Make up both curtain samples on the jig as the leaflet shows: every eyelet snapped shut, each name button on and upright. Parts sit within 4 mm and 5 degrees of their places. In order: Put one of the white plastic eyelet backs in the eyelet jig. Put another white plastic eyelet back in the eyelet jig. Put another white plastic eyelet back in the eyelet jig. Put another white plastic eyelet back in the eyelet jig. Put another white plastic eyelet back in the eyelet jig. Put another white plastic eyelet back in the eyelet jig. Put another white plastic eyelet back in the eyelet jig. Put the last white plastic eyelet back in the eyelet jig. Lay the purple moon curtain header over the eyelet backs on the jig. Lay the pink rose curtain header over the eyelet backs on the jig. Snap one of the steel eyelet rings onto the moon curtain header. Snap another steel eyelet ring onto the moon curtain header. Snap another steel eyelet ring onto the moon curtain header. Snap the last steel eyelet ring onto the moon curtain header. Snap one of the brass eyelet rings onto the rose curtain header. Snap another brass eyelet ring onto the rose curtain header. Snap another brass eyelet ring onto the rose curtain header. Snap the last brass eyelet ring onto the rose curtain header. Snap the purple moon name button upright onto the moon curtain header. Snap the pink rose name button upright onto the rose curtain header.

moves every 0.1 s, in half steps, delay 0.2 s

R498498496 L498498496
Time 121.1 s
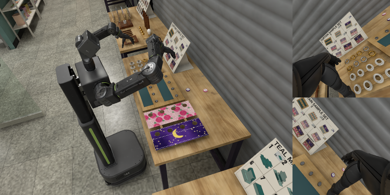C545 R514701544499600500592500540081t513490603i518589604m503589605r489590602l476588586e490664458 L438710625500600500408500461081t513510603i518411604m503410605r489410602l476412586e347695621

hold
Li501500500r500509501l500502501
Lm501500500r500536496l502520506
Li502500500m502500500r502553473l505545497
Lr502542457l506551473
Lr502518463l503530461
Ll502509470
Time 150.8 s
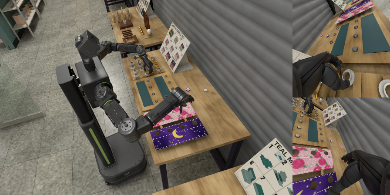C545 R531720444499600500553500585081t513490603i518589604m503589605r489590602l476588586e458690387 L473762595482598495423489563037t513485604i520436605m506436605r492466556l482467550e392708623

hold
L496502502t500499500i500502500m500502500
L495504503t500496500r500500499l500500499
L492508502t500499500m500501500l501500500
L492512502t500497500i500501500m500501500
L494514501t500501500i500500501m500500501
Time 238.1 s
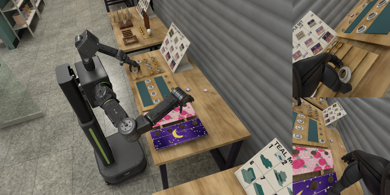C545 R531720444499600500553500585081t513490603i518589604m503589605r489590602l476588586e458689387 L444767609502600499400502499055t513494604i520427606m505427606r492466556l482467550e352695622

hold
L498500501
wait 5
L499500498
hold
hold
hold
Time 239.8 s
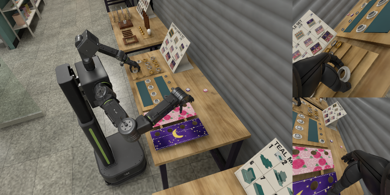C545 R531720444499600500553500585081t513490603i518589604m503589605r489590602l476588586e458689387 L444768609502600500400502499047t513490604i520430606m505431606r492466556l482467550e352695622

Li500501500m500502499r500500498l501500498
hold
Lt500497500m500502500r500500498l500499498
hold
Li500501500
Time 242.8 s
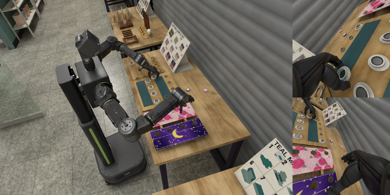C545 R531720444499600500553500585081t513490603i518589604m503589605r489590602l476588586e458689387 L488760569502600499401502514042t513488605i520433605m505434606r492466554l483466548e408699619

L590498416501508497500
L587498415501508497500t500499500
L585498416499508498500t501497500
L582498422499508498500e575504416
L574498432499508498500t500496499i500501500m500502500r500500499
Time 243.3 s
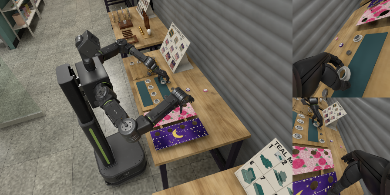C545 R531720444499600500553500585081t513490603i518589604m503589605r489590602l476588586e458690387 L509761549501600500402501520042t513488605i520433605m505434605r492466554l483466548e432701602

L556506450l500500499
L536516469
L517522485t500498500
L506520495t500499500
L500514500i499500500l500500501
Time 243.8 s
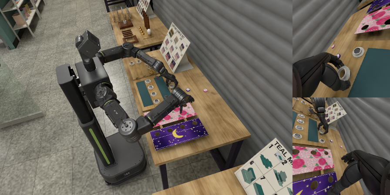C545 R531720444499600500553500585081t513490603i518589604m503589605r489590602l476588586e458690387 L521762538501600499403501524041t513487604i520433605m505433606r492466553l482466548e441702591

Lr500500501
Li500499500
hold
hold
Lt500497500i500501500
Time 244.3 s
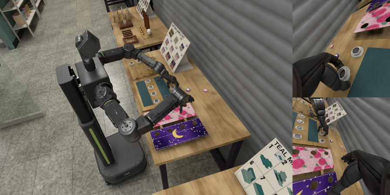C545 R531720444499600500553500585081t513490603i518589604m503589605r489590602l476588586e458690387 L522765537502600499403502524042t513488604i520433605m505434606r492466554l482466548e441704589

Lr500500499
L496498502l500500499
Lt499497500
Lt499498500
L496498502
Lt500498500l500500501
Lr500500501
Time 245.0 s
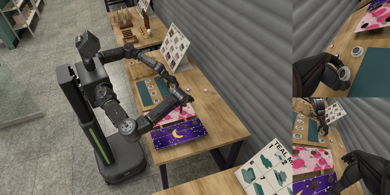C545 R531720444499600500553500585081t513490603i518589604m503589605r489590602l476588586e458690387 L522764537502600499403502524042t513488605i520433605m505434606r492466553l482467548e441704590

Li500499500
L498500501t500498500
L498502501
L498504501
Lt500496500i500501500
L496502502r500500499
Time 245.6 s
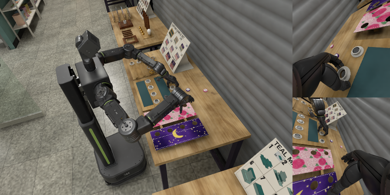C545 R531720444499600500553500585081t513490603i518589604m503589605r489590602l476588586e458690387 L522765537502600499403502524042t513488605i520433605m505434606r492466554l482466549e441704590

Lm500503499l500500499
Lt500498500
hold
Lm500502500
Lt500499500r499500501l501500501
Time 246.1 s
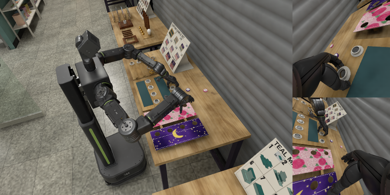C545 R531720444499600500553500585081t513490603i518589604m503589605r489590602l476588586e458690387 L522765537502600499403502524041t513487605i520433606m505434605r492466553l482466548e441704590

Lr500500501
Lm500501500r501500500l500501500
Lt500501500i500499500m500500499r500500499l499500499
Lt500502500i500498500m500499500r500500499
Lt500503500i500497500m500498500
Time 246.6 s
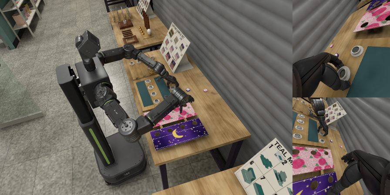C545 R531720444499600500553500585081t513490603i518589604m503589605r489590602l476588586e458690387 L522765537502600499403502524042t513487605i520433606m505433606r492466553l482467548e441704590

Lt500504500i500497500m500498500
Lt500507500i500496500m500495500r500500501l501500501
Lt500508500m500496500r500500502
Lt500509500l501500502
Lt500510499l500500501
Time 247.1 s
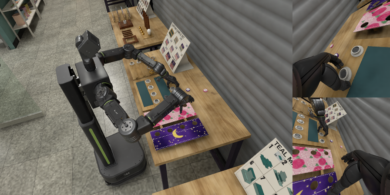C545 R531720444499600500553500585081t513490603i518589604m503589605r489590602l476588586e458690387 L522765537502600499403502524048t512488605i520428606m505428606r492466554l482467548e441704590

Lt500511499r499500501
Lt501512499l500501501
Lt501512499r500500501
Lt501513499
hold
Lt500501500
Lt500494501
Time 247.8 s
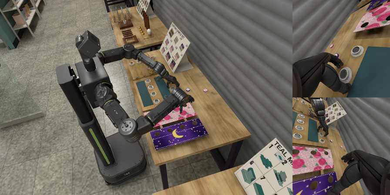C545 R531720444499600500553500585081t513490603i518589604m503589605r489590602l476588586e458690387 L522765537502600499403502524057t513497604i520428606m505427606r492466556l482468550e441704590

Lt500493501
hold
L498490501t500496500
L498474501
L490462516
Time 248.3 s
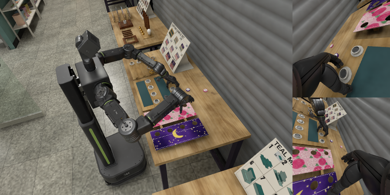C545 R531720444499600500553500585081t513490603i518589604m503589605r489590602l476588586e458690387 L522765537502600499403502524056t513496604i520428606m505427606r492466556l482468550e441704590

L471460541500498500500
L452470570500496500500
L435480594500494500500t500501500e436482583
Re503500501 L425490610500494500500
L420496618500492500500
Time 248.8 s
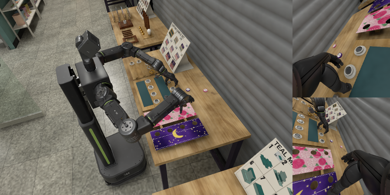C545 R531720444499600500553500585081t513490603i518589604m503589605r489590602l476588586e458690387 L519760542502600499403502523054t513493604i520428606m505427606r492466556l482468550e438701595

L420498618500492500500
L421500615498492501500
L421500615499492503500
L422500617499492503500
L421500619501492502500
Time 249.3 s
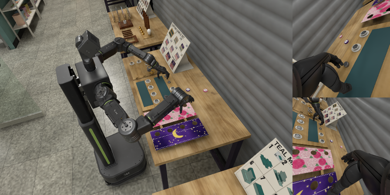C545 R531720444499600500553500585081t513490603i518589604m503589605r489590602l476588586e458690387 L504758565503600499402503518054t513494604i520428606m505427606r492466556l482468550e420699613

L421502619501492502500e394488543
L421502619501492502500
L422504619500492500500
L424504618500492500500
L425500615500492500500
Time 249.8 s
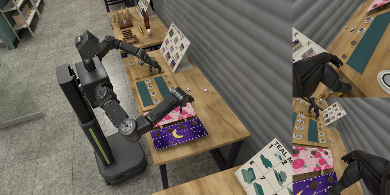C545 R531720444499600500553500585081t513490603i518589604m503589605r489590602l476588586e458691387 L489759588503600499401503512054t513494604i520428606m505427606r492466556l482468550e398697623

L425498615501492502500e411488508
L423498616501492502500
L422498617501492502500
L422500617500492500500
L422500617500492500500
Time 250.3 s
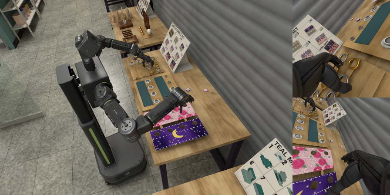C545 R531720444499600500553500585081t513490603i518589604m503589605r489590602l476588586e458689387 L474759612502600499400503507054t513494604i520428606m505427606r492466556l482468550e378696626

L421500619500492500500
L425502610
L433506595500494500500
L450516569
L469526542
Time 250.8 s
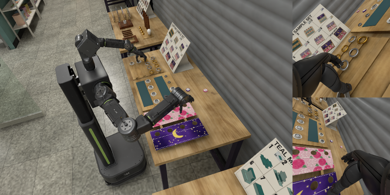C545 R531720444499600500553500585081t513490603i518589604m503589605r489590602l476588586e458689387 L458759636503600499400503502054t513494604i520428606m505427606r492466556l482468550e364695625

L485532519
L496532504
L497526499
L499520498
L498516501
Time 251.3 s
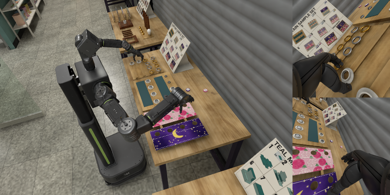C545 R531720444499600500553500585081t513490603i518589604m503589605r489590602l476588586e458689387 L452764645503600499400503500054t513494604i520428606m505427606r492466556l482468550e361696625

L498512501
hold
L499504498
hold
hold
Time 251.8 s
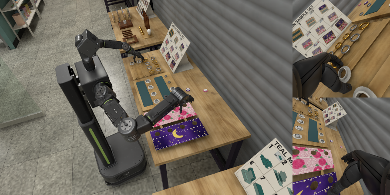C545 R531720444499600500553500585081t513490603i518589604m503589605r489590602l476588586e458689387 L452768645502600499400502500054t513494604i520428606m505427606r492466556l482468550e362697625

hold
hold
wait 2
L499500498
hold
hold
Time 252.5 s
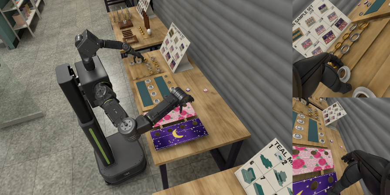C545 R531720444499600500553500585081t513490603i518589604m503589605r489590602l476588586e458689387 L452768645502600499400502500054t513494604i520428606m505427606r492466556l482468550e363697625

L499498498
hold
Lt500495500i500504500m500505500
hold
Lt500495500i500504500m500505500
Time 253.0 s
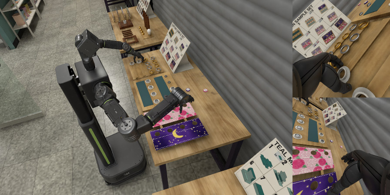C545 R531720444499600500553500585081t513490603i518589604m503589605r489590602l476588586e458689387 L452768645502600499400502500054t513494604i520428606m505427606r492466556l482468550e363697625

Li500501500m500501500
Lt500497500i500501500m500502500r500500498l500499499
Lt500501500m500501500r499500500
Lt500498500i500502500m500502500r500500499
Lr500500499l500500499
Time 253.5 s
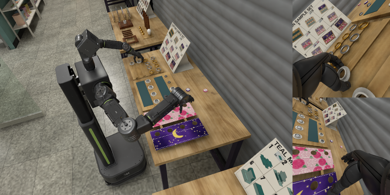C545 R531720444499600500553500585081t513490603i518589604m503589605r489590602l476588586e458689387 L452768645502600499400502500044t513489604i520432606m505432606r492466555l482467550e363697625

Lt500497500m500502500r500500498
Lt500497500i500501500m500503499l500500499
hold
Li500501500
Lt500497500l501500499
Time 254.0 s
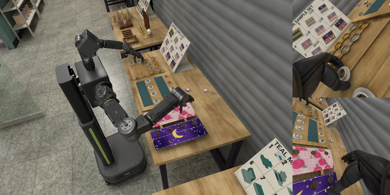C545 R531720444499600500553500585081t513490603i518589604m503589605r489590602l476588586e458689387 L452768645502600499400502500042t513488605i520433606m505433606r492466553l482467548e363697625

hold
hold
L499496498
L499494498
L499488498
L497484499
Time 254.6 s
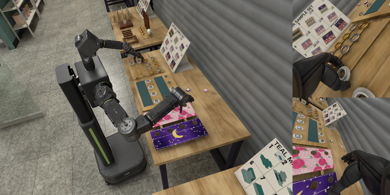C545 R531720444499600500553500585081t513490603i518589604m503589605r489590602l476588586e458689387 L452768645502600499400502500042t513488605i520434606m505434605r492466553l482467547e363697625

L499474498
L501464497m500502500
L514464480t499497500
L532472455500502500500
L552484430500506500500t499498500m500502500
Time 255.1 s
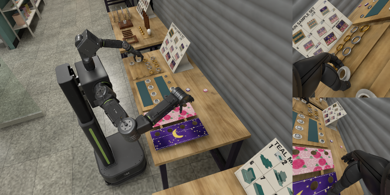C545 R531720444499600500553500585081t513490603i518589604m503589605r489590602l476588586e458689387 L453763645502600499400502500042t513488605i520434606m505434605r492466553l482467547e362696625

L564492413500508500500t500498500l500500501
L572498402500508500500
L573498399500508500500m500501500r500500501
L574500397499508498500t500499500e572504505
L574500397499508498500
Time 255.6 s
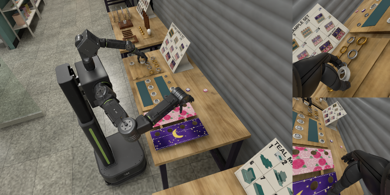C545 R531720444499600500553500585081t513490603i518589604m503589605r489590602l476588586e458689387 L464761630502600500400502504042t512488605i520434606m505434606r492466553l482467548e367696626

L574500397499510498500
L574500397500510500500l500500501
L574498397500508500500t501498500
L574498397500508500500
L572498398501508497500
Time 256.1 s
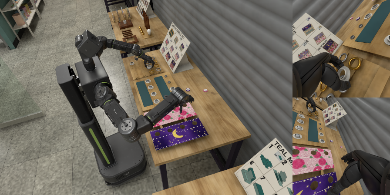C545 R531720444499600500553500585081t513490603i518589604m503589605r489590602l476588586e458690387 L480761609502600499401502510043t512489605i520434606m505433606r492466554l482467549e383698626

L571500400499508498500l500500499
L571500400499508498500
L570500398499508498500t499498500e597508461
L569498397499510498500
L570494398500508500500
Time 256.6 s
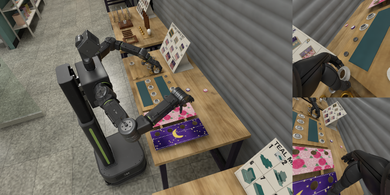C545 R531720444499600500553500585081t513490603i518589604m503589605r489590602l476588586e458690387 L495761588502600499401502515042t513488605i520434606m505433606r492466554l482467548e401701622

L573494399502508499500
L575494398501508497500l501500501
L568494406501508497500e584504436
L558496418499506498500t500499500
L541506442499504498500
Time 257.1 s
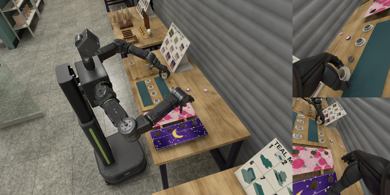C545 R531720444499600500553500585081t513490603i518589604m503589605r489590602l476588586e457689387 L510761568502600499402502521042t512488605i520434606m505433606r492466554l482467549e421702611

L524518463499504498500
L510522484
L502518495
L498512501
hold
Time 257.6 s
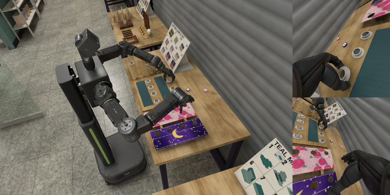C545 R531720444499600500553500585081t513490603i518589604m503589605r489590602l476588586e457688387 L517763558502600499403502524042t512489605i520434606m505433606r492466554l482467549e430704603

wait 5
L496498502
hold
hold
L496500502
L496502502
L496504502
L498504501
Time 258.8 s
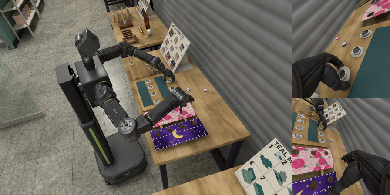C545 R531720444499600500553500585081t513490603i518589604m503589605r489590602l476588586e457688387 L517764558502600499403503525042t512489605i520434606m505433606r492466554l482467549e430705602

hold
hold
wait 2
Lt500499500m500501500
Lt500501500i500499500m500499500
Lt500502500i500498500m500498500
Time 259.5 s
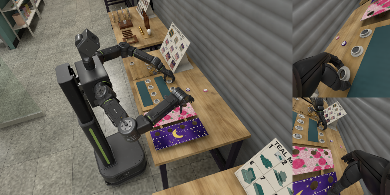C545 R531720444499600500553500585081t513490603i518589604m503589605r489590602l476588586e457688387 L517765558502600499403502524042t512489605i520434606m505433606r492466554l482467549e430705602

Lt500503500i500497500m500498500
Lt500504500i500497500m500497500
Lt500507500i500495500m500495500
Lr500500501
Lt501508500l500500501
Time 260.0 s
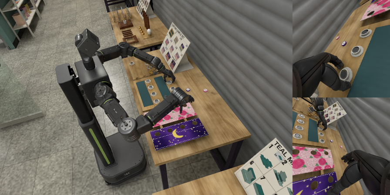C545 R531720444499600500553500585081t513490603i518589604m503589605r489590602l476588586e457688387 L517765558502600499403503525047t512489605i520431606m505430606r492466554l482467549e431705602

Lt501509499
Lt501509499
L494500501t501510499
Lt501510499
Lt501511499
Lt502511499m500500499
Lt501501500
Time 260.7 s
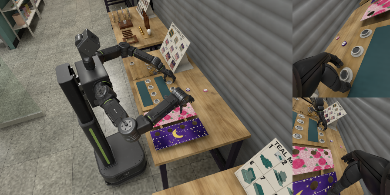C545 R531720444499600500553500585081t513490603i518589604m503589605r489590602l476588586e457688387 L517765558503600499403503525052t512491604i520427606m505427606r492466555l482467550e431705602

Lt500495501
L498490501t499494501
L498472501t499495500
L487462513500498500500
L466462535500496500500
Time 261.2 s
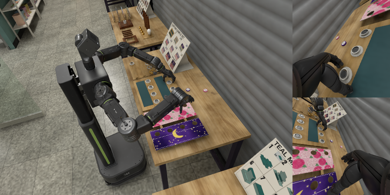C545 R531720444499600500553500585081t513490603i518589604m503589605r489590602l476588586e457688387 L517765558502600499403502524056t513496605i520427606m505427605r492466555l482467550e430705603

L441472560500494500500e446478553
L423482583500494500500
L408492594500492500500
L402498600500492500500
L397500600501492502500
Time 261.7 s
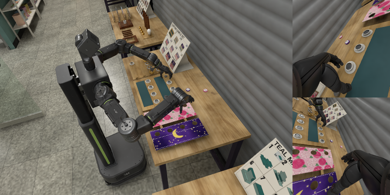C545 R531720444499600500553500585081t513490603i518589604m503589605r489590602l476588586e458689387 L508759567503600499402503521054t512494604i520427606m505427605r492466555l482467550e419701613

L397498600499492503500
L399494599499492503500e385482543
L399496599499492503500
L401496598500492500500
L399498599500492500500
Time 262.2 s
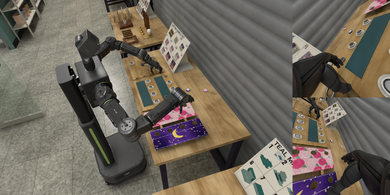C545 R531720444499600500553500585081t513490603i518589604m503589605r489590602l476588586e458689387 L491758585503600499401503516054t512494604i520427606m505427605r492466555l482467550e400700622

L399500599500490500500
L399500599501490502500
L398502597499492503500
L398502597499492503500
L398502597501492502500
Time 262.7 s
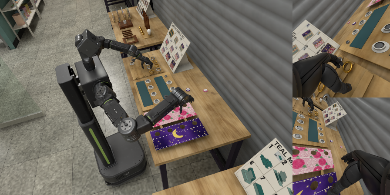C545 R531720444499600500553500585081t513490603i518589604m503589605r489590602l476588586e458689387 L471758605503600499401503510054t512494604i520427606m505427605r492466555l482467550e376697626

L398502597500492500500
L397502595500490500500
L397500595500490500500
L405502592501492502500
L415506582501494502500
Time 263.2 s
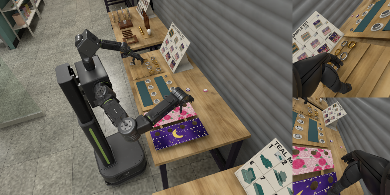C545 R531720444499600500553500585081t513490603i518589604m503589605r489590602l476588586e458689387 L451759625503600499400503504054t512494604i520427606m505427605r492466555l482467550e355694623

L439518561
L463528538500496500500
L484534517
L494532505
L500528500
